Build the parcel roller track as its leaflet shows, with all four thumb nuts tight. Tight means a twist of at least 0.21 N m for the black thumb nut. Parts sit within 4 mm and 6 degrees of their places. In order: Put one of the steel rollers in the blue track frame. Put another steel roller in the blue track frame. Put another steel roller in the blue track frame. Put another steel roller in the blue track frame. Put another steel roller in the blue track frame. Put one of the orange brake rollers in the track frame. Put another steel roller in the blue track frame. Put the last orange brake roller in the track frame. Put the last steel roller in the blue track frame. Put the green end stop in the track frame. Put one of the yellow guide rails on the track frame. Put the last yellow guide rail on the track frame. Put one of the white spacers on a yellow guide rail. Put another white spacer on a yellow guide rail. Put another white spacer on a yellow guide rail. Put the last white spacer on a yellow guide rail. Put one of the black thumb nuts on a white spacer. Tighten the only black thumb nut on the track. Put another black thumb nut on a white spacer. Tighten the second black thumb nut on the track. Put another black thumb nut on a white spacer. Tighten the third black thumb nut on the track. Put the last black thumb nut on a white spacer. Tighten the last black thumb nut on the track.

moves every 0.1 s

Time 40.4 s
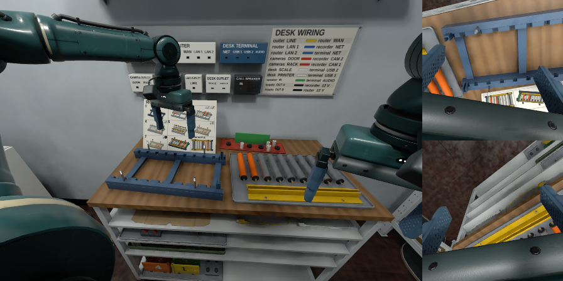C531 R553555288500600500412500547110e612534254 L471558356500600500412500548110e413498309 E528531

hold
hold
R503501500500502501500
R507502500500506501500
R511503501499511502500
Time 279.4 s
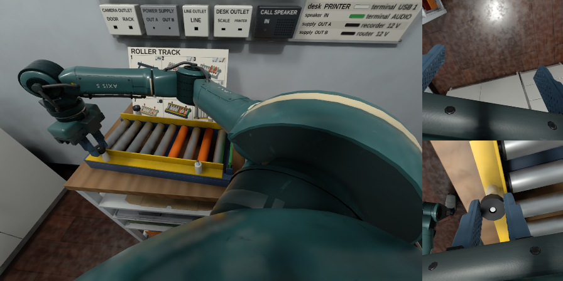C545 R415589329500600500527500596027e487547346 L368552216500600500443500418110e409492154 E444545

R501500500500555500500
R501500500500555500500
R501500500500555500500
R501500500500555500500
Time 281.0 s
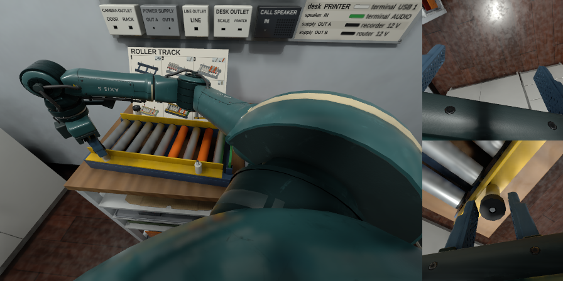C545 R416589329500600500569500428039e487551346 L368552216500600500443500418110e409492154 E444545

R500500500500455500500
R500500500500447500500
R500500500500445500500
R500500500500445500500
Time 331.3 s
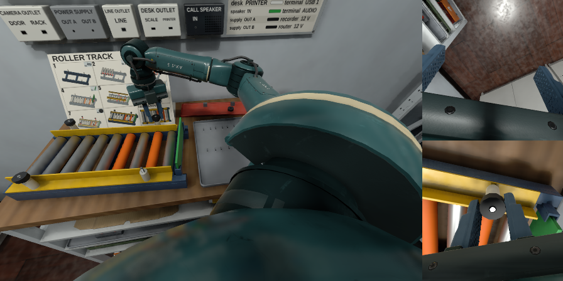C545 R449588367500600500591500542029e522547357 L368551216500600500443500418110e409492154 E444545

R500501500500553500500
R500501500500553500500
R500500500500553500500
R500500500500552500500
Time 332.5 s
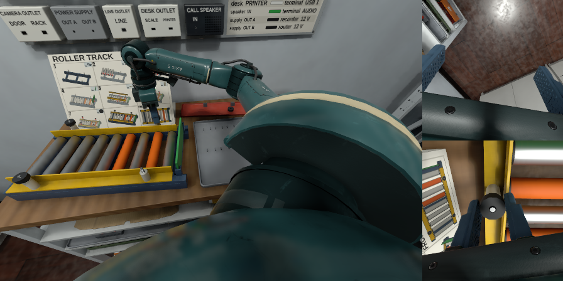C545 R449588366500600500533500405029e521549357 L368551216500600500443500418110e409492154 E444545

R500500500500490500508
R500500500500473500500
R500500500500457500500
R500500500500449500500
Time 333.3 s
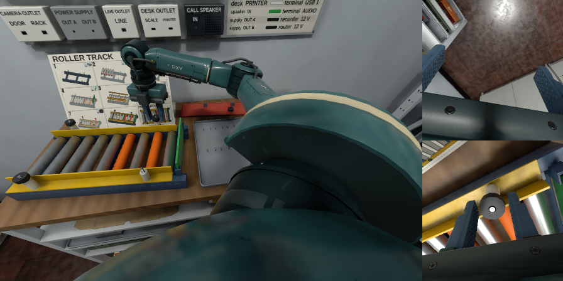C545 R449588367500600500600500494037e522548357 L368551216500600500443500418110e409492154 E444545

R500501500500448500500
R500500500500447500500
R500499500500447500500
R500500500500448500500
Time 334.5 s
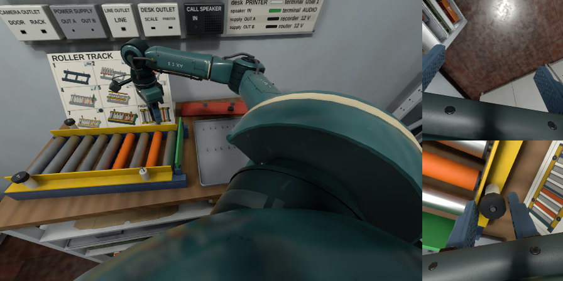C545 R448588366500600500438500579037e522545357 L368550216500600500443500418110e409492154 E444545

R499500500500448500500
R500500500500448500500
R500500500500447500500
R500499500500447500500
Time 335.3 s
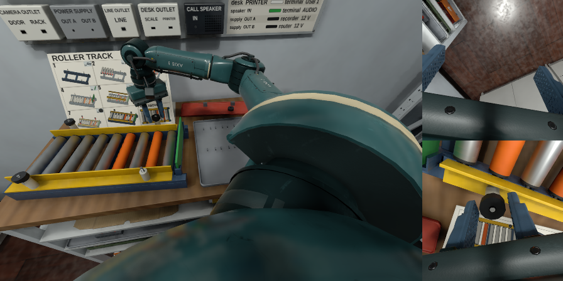C545 R448588366500600500428500431036e522545357 L368550216500600500443500418110e409492154 E444545

R500500500500499499500
R500500500500525500500
R500500500500544500500
R500500500500552500500e501498500
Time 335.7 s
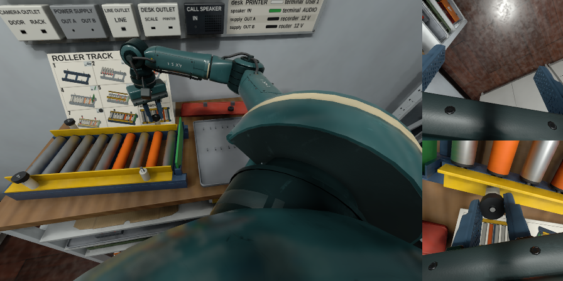C545 R448588366500600500411500455027e522545357 L368550216500600500443500418110e409492154 E444545

R500500500500553500500
R500500500500553500500
R500500500500553500500
R500500500500553500500
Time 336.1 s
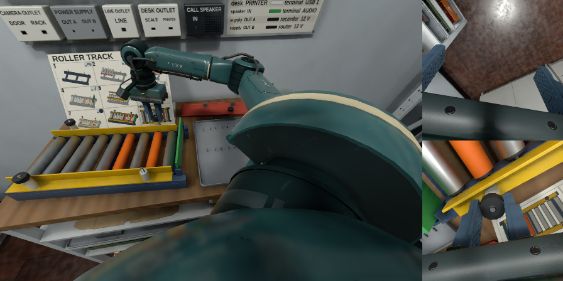C545 R448588366500600499405500532027e522545357 L368551216500600500443500418110e409492154 E444545

R500500500500553500500
R500500500500553500500
R500500500500554500500
R500500500500553499500
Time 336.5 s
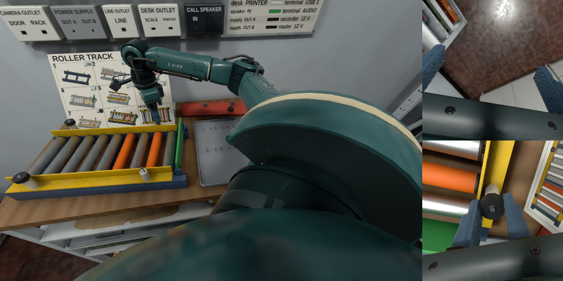C545 R448588367500600500458500591027e522546357 L368551216500600500443500418110e409492154 E444545

R500500500500553499500
R501500500500553499500
R501500500500553499500
R501500499500553499500e500499500
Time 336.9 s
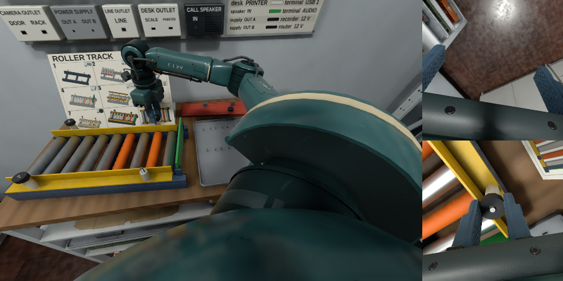C545 R448588367500600500536500593027e522547357 L368551216500600500443500418110e409492154 E444545

R501500499500553499500
R500500500500553499500
R500500500500551499500
R501500500500541499500
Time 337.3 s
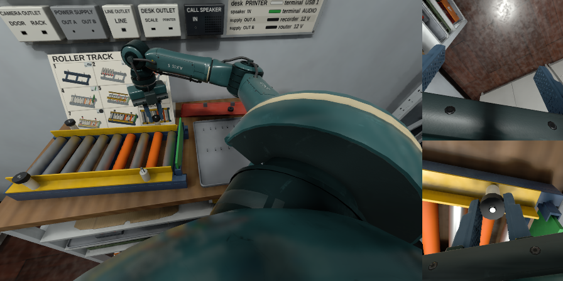C545 R449589367500600500592500540027e522548357 L368551216500600500443500418110e409492154 E444545

R501500500500529499500
R501500500500524500500
R500500500500523500500
R500500500500522499500
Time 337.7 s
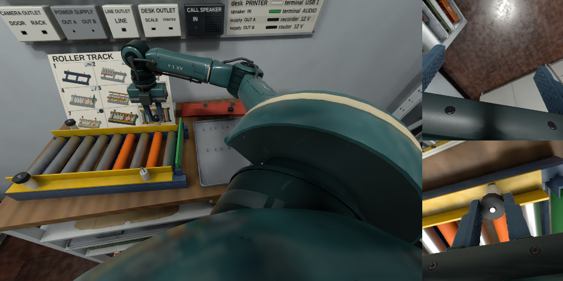C545 R449589367500600500600500500027e522548357 L368551216500600500443500418110e409492154 E444545

R500500500500522499500
R500500500500523500500
R501500499500523500500
R501500499500523499500
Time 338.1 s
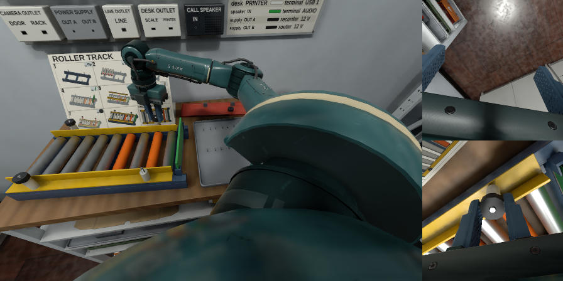C545 R449589367500600500594500467027e522549357 L368551216500600500443500418110e409492154 E444545

R500500500500522499500
R500500500500517500500
R500500500500512500500
R500500500500499500500
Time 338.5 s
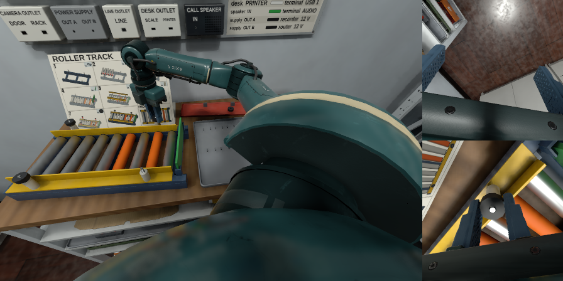C545 R449589367500600500584500446027e522549357 L368551216500600500443500418110e409492154 E444545

hold
hold
hold
hold
R500500500500503500500
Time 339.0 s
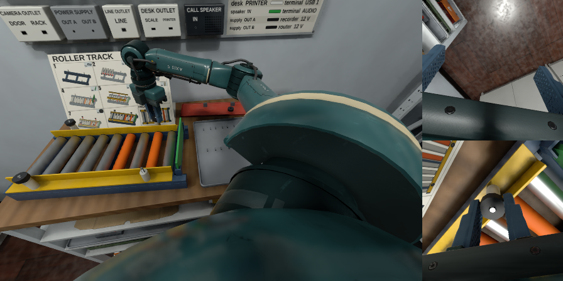C545 R449589367500600500585500447027e521549357 L368551216500600500443500418110e409492154 E444545

R500500500500507500500
R500500500500507500500
hold
hold
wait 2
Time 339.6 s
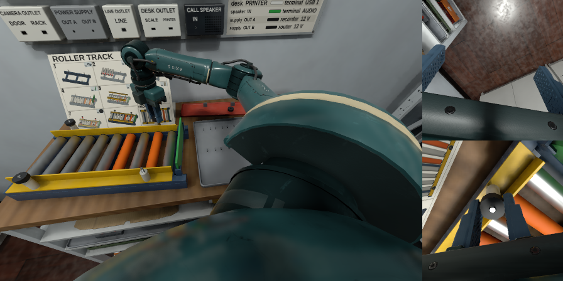C545 R449589367500600500582500443027e521549357 L368551216500600500443500418110e409492154 E444545

hold
R501500500
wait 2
R501500500500503500500
R501500500500504500500
R501500500500504500500
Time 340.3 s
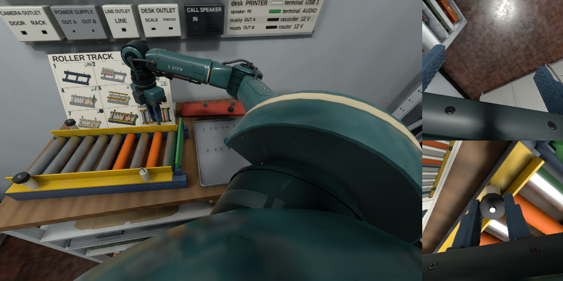C545 R449589367500600500581500441027e522549357 L368551216500600500443500418110e409492154 E444545

hold
hold
R501500500500501500514
R501500500500501500513
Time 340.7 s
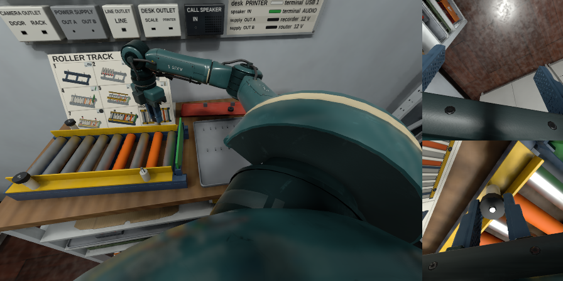C545 R449589367500600500580500440027e522549357 L368551216500600500443500418110e409492154 E444545

hold
hold
R500499500500499500500
R500492500500492500500
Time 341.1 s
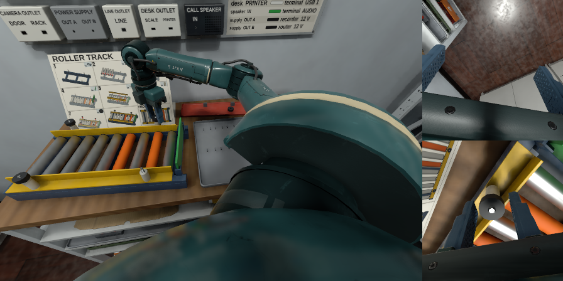C545 R449589367500600500580500439040e522549357 L368551216500600500443500418110e409492154 E444545

R503485502500483500500
R514485507500476500500
R526488513500472500500
R537492518500468500500
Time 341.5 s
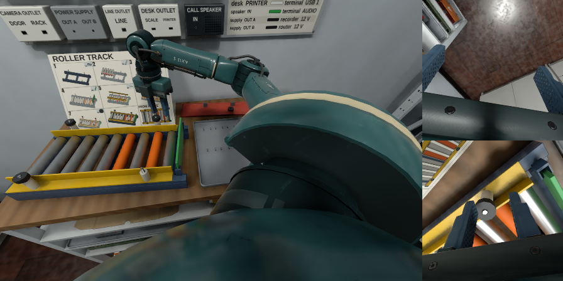C545 R455583370500600500595500469040e527546357 L368551216500600500443500418110e409492154 E444545

R543496521499465500500
R547500524499462500500
R548503525500460500500
R548506526501458500500
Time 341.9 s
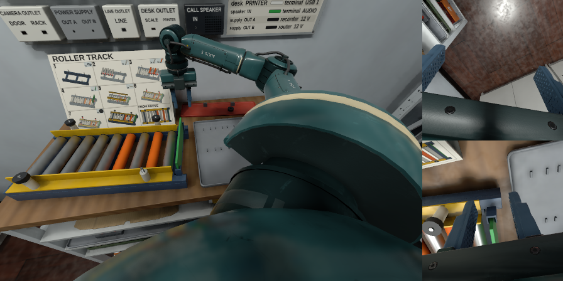C545 R475582380500600500597500525040e544544356 L368551216500600500443500418110e409492154 E444545

R546509527500457500500
R545512528500456499500
R543515529500457500500
R542517530500458500500
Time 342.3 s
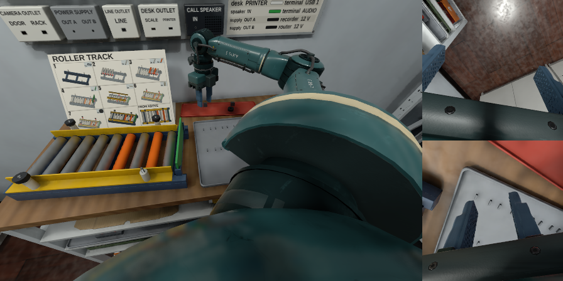C545 R495587392500600500562500579040e557542352 L368551216500600500443500418110e409492154 E444545

R541518530500458500500
R540519529501460500500
R540518528501463500500
R535516525500466500500
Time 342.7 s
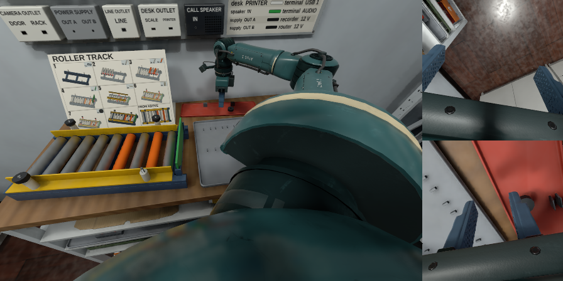C545 R510595404500600500514500599040e563541349 L368551216500600500443500418110e409492154 E444545

R529514521500469500500
R521510516501474500500
R515507511501479500500
R507503505500487500500
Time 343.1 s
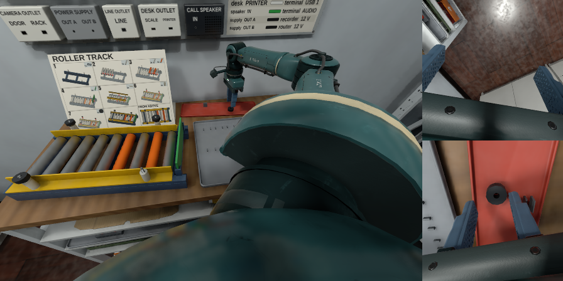C545 R522600412500600500468500595040e563541349 L368551216500600500443500418110e409492154 E444545

hold
R499500500
hold
R500500500
hold
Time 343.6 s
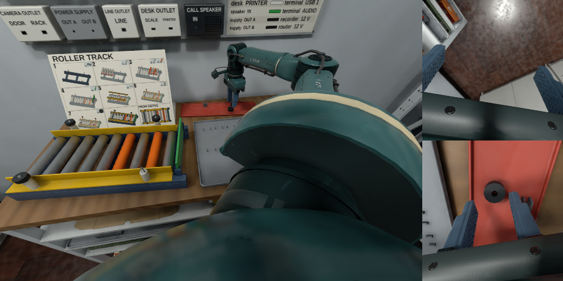C545 R523600413500600500464500593040e563541349 L368551216500600500443500418110e409492154 E444545

R500504500500502500500
R499511501501505500500
R499517501501506500500
R499519501
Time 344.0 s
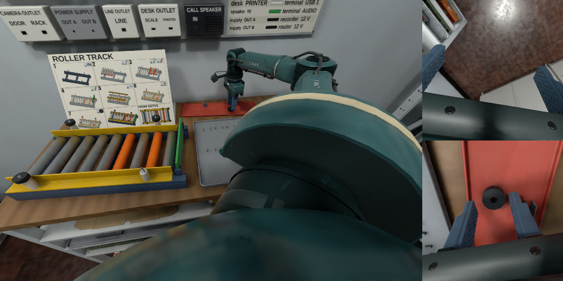C545 R523605413500600500469499595040e562542349 L368551216500600500443500418110e409492154 E444545

R500515501
R501507500
hold
hold
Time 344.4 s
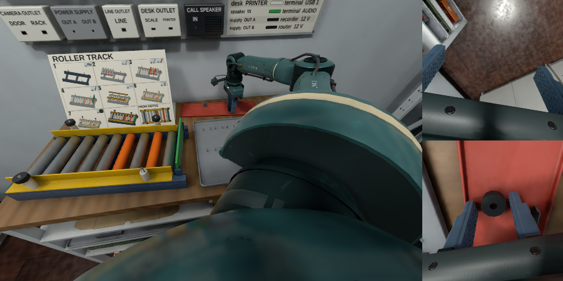C545 R523609413500600501470499595040e562543349 L368551216500600500443500418110e409492154 E444545

R500500500500500500476
hold
hold
hold
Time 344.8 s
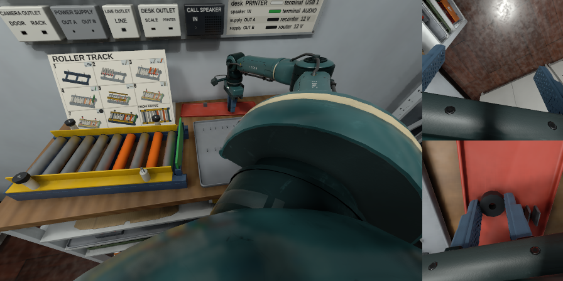C545 R523609413500600501470499595029e562543349 L368551216500600500443500418110e409492154 E444545

hold
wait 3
R500491499499491500500
R497481496499482500500
R488476483500477500500
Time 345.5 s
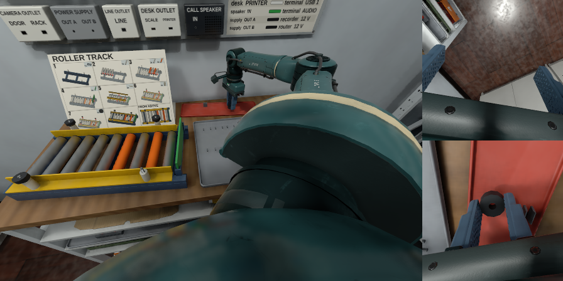C545 R521603411500600500453500588029e562542349 L368551216500600500443500418110e409492154 E444545

R478475468500473499500
R471475457500468500500
R467476452499465500500
R466477450499463500500
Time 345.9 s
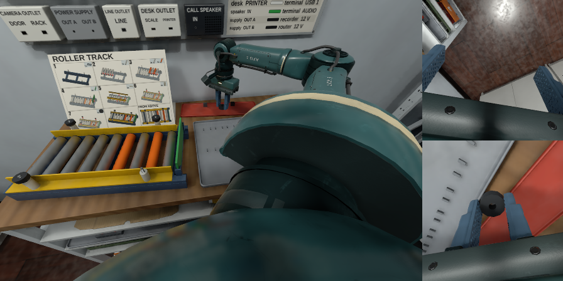C545 R508593392500600501417500555029e568538346 L368551216500600500443500418110e409492154 E444545

R465477449499461500500
R464476448499459500500
R464476448499457500500
R464478448499456500500
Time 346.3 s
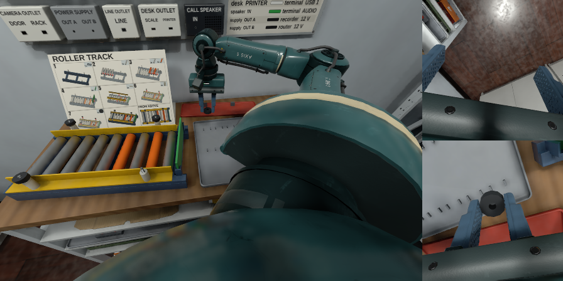C545 R493582370500600501400500495029e566538347 L368551216500600500443500418110e409492154 E444545

R464480447499456500500e475506514
R463484447499456500500e469506515
R463489447499457500500e461506516
R463494446499459500500
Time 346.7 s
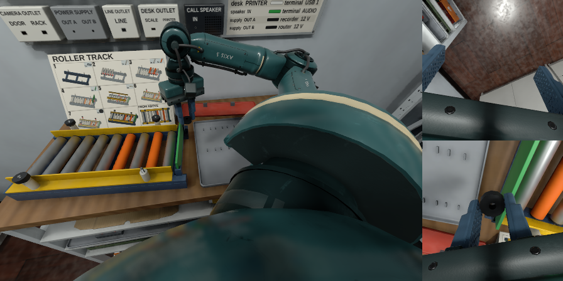C545 R478576346500600501424501435029e552541354 L368551216500600500443500418110e409491154 E444545

R463495446499460500500
R463496445499462500500e442503509
R463497446499464500500e442489505
R466497450500467500500e447483501 Le500499500
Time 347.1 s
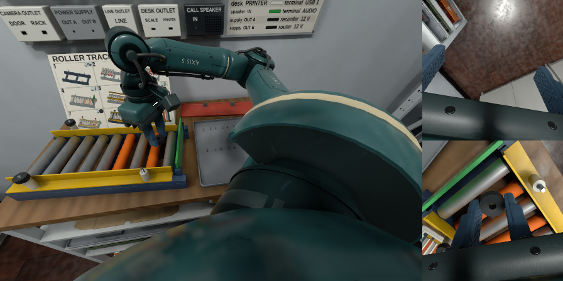C545 R462574323501600500472501404029e528541358 L368551216500600500443500418110e409492154 E444545

R471498457500471501500e453485497 Le500500500
R478499468499475501500e464491495
R485499480499480500500e476497496
R493499490499489500500e488502498
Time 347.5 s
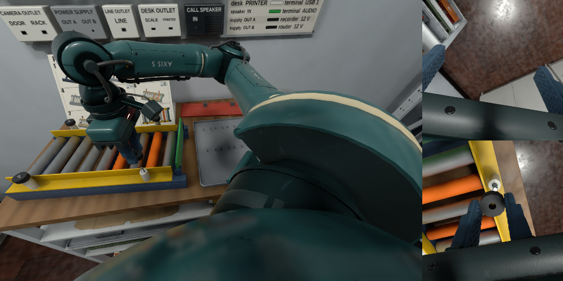C545 R453574310501600500506500400029e511537356 L368551216500600500443500418110e409492154 E444545

R498500497e498501500
hold
R500500501
R500501500
